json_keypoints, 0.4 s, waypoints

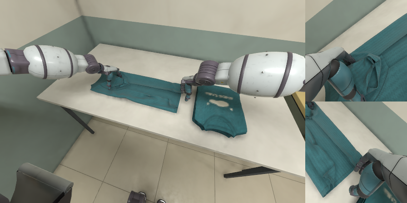R 690 -36 888, -13 -5 -99, 92 36 -14, 50, tips 21 23 153, 29 93 155, 6 93 154. L 724 495 824, -1 0 -100, -100 7 1, 119, tips 21 17 150, 29 -130 153, 5 -135 152. Base. Head 17 53. Camera 183 22 1441, 57 18 -80, 30 -96 0
{"right": {"points": [705.2, -29.6, 1006.5, 657.5, -48.4, 892.6, 721.6, -23.0, 882.8], "thumb": [21.5, 23.1, 153.4], "index": [29.4, 92.9, 154.6], "middle": [6.2, 93.4, 154.4]}, "left": {"points": [725.3, 494.7, 943.7, 654.8, 499.5, 824.3, 793.5, 489.8, 823.1], "thumb": [21.5, 17.3, 150.3], "index": [29.5, -130.0, 153.3], "middle": [5.4, -134.7, 152.0]}, "base": [0.0, 0.0, 0.000], "head": [0.301, 0.929]}

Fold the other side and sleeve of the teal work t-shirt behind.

{"right": {"points": [705.3, -29.4, 1006.5, 657.7, -48.2, 892.5, 721.7, -22.9, 882.8], "thumb": [21.4, 23.4, 153.4], "index": [29.5, 92.8, 154.6], "middle": [6.2, 93.3, 154.5]}, "left": {"points": [722.6, 494.6, 941.3, 651.8, 499.6, 822.2, 790.5, 489.7, 820.5], "thumb": [22.4, 20.6, 148.0], "index": [30.2, -137.2, 148.7], "middle": [6.1, -138.7, 150.2]}, "base": [-0.2, 0.1, 0.000]}
